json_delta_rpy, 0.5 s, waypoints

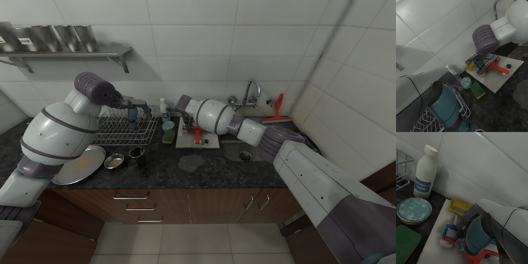R 886 63 74, 0 0 -100, 98 -20 0, 22, tips 20 37 153, 34 79 155, 9 79 154. L 688 273 245, 0 0 -100, -97 26 0, 86, tips 21 -5 153, 30 -111 155, 6 -112 154. Base. Head 0 42. Camera 180 1 645, 74 0 -67, 0 -100 0

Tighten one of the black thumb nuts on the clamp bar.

{"right": {"position": {"x": 1.1, "y": -1.6, "z": -0.3}, "rotation": {"roll": 0.1, "pitch": 0.1, "yaw": 46.6}, "grip": 0.25, "thumb": {"thumb_x": 0.0, "thumb_y": -3.8, "thumb_z": 0.0}, "index": {"index_x": 0.0, "index_y": 3.9, "index_z": 0.1}, "middle": {"middle_x": 0.0, "middle_y": 5.0, "middle_z": 0.0}}, "left": {"position": {"x": 0.1, "y": -0.6, "z": 0.2}, "grip": 0.73, "thumb": {"thumb_x": 0.0, "thumb_y": 0.4, "thumb_z": 0.0}, "index": {"index_x": 0.0, "index_y": -0.2, "index_z": 0.0}, "middle": {"middle_x": 0.0, "middle_y": -0.2, "middle_z": 0.0}}, "base": {"forward": 0.0, "left": 0.1, "turn_left": 0.0}}
